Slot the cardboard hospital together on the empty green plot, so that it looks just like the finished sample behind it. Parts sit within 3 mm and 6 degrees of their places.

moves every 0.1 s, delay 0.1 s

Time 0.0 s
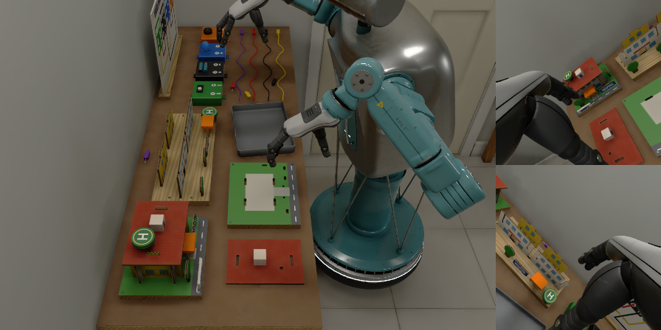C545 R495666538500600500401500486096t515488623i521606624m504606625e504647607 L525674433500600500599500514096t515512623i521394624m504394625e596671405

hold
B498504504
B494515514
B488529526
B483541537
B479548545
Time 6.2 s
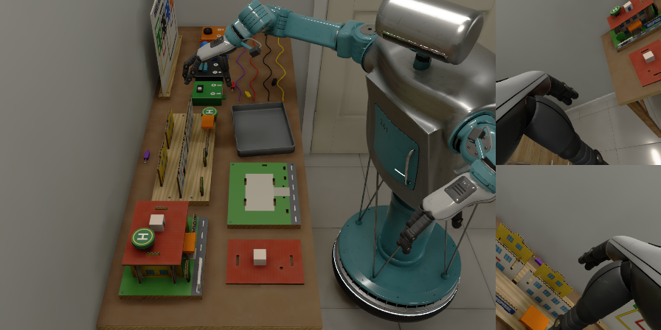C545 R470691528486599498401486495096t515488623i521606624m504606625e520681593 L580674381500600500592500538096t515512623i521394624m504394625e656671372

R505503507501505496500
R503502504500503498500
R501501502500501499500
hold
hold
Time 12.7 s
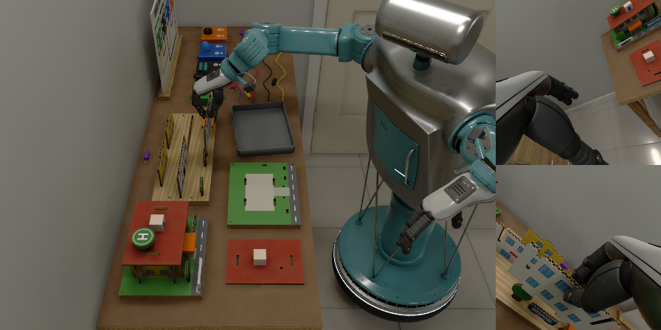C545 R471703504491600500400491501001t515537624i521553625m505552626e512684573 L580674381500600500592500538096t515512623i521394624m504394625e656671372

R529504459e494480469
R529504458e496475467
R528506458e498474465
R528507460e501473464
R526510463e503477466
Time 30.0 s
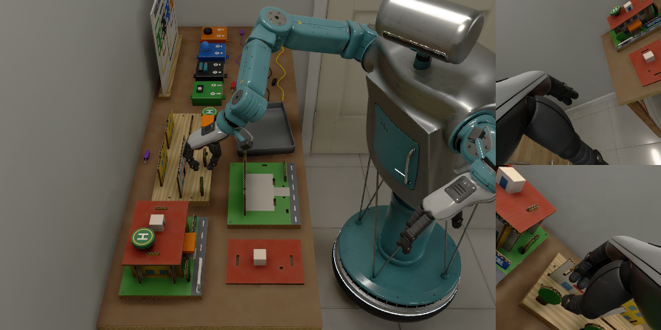C545 R467717468492600501400492502020t515529624i521564625m504564625e513659538 L580674381500600500592500538096t515512623i521394624m504394625e656671372

hold
hold
hold
R501508500
R501516500
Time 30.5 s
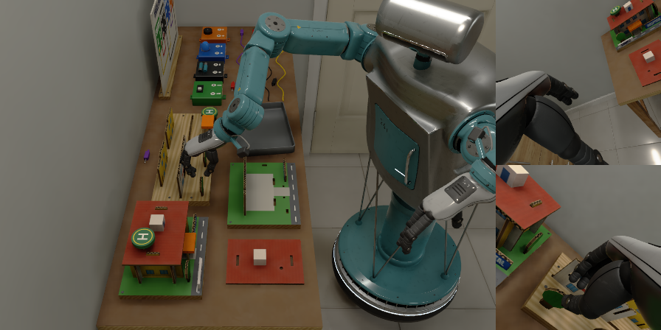C545 R466721468492600500400492502020t515529624i521564625m504564625e513662538 L580674381500600500592500538096t515512623i521394624m504394625e656671372

R500518500500499500500
R500515499
R500510500
hold
R500500500
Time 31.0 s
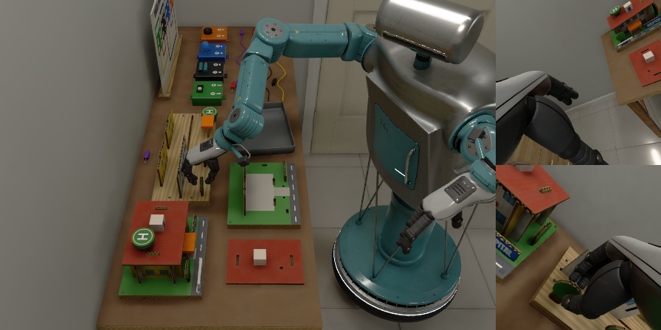C545 R466729468492600500400492501020t515529624i521564625m504564625e512666537 L580674381500600500592500538096t515512623i521394624m504394625e656671372

hold
Rt500503500i500498500m500497500
Rt500505500i500496500m500495500
Ri500496500m500495500
Rt500504500i500495500m500495500
Rt500504500i500495500m500495500
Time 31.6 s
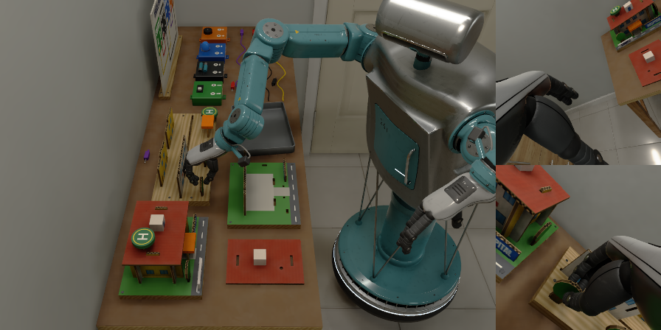C545 R466729468492600500400492501011t515534624i521560625m504560625e512666537 L580674381500600500592500538096t515512623i521394624m504394625e656671372

Ri500495500m500495500
Rt500504500i500495500m500495500
Rt500504500i500495500m500495500
Rt500502499i500498499m500499499
Rt501508497i500495498m500498498
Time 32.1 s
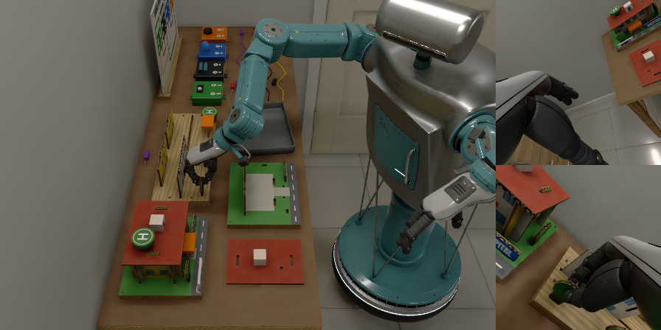C545 R466729468491600500400491501003t515536625i521555626m504554626e512666537 L580674381500600500592500538096t515512623i521394624m504394625e656671372

Rt502514494i499492496m500496497
Rt502516494i499491496
Rm501495498
R500498500
R500488500
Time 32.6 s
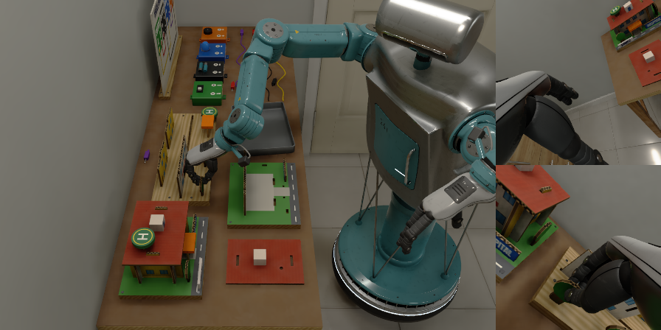C545 R466729468492600500400492501001t515538624i521554625m504554625e512666537 L580674381500600500592500538096t515512623i521394624m504394625e656671372

R500476500t501514495e503484502
R501465500
R503458499
R511456497
R521460495
